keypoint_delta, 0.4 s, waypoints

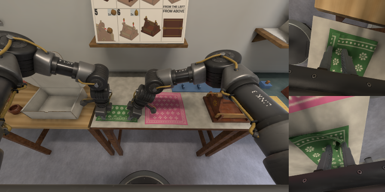R -83 581 339, -43 90 -2, -1 -2 -100, 23. L -230 582 342, -18 98 -2, 1 2 100, 22. Base. Head 0 50. Camera 598, 0 77 64, 100 0 0

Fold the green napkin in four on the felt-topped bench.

R500502496501500509501500492 L499502497500500510500501492 B500500500
